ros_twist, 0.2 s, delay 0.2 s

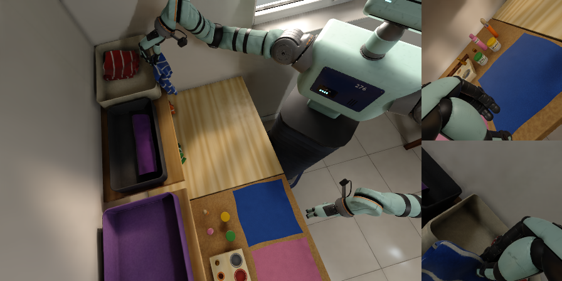R 388 -598 466, 17 -14 -98, 74 -64 22, 0, tips 12 30 105, 17 42 106, 3 44 106. L 425 171 122, 0 0 -100, -80 59 0, 25, tips 13 -20 104, 18 -58 105, 3 -58 105. Base. Camera 669 -96 955, -28 -28 -92, -59 81 -7

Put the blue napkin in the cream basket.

right_twist: {linear: {x: 0.064, y: -0.057, z: -0.021}, angular: {x: 0.00, y: 0.00, z: 0.00}}
right_gripper: {position: 0.000}
right_thumb: {thumb_x: 0.000, thumb_y: 0.000, thumb_z: 0.000}
right_index: {index_x: 0.000, index_y: 0.000, index_z: 0.000}
right_middle: {middle_x: 0.000, middle_y: 0.000, middle_z: 0.000}
left_twist: {linear: {x: 0.000, y: 0.000, z: 0.000}, angular: {x: 0.00, y: 0.00, z: 0.00}}
left_gripper: {position: 0.026}
left_thumb: {thumb_x: 0.000, thumb_y: 0.000, thumb_z: 0.000}
left_index: {index_x: 0.000, index_y: 0.000, index_z: 0.000}
left_middle: {middle_x: 0.000, middle_y: 0.000, middle_z: 0.000}
cmd_vel: {linear: {x: 0.000, y: 0.000}, angular: {z: 0.00}}
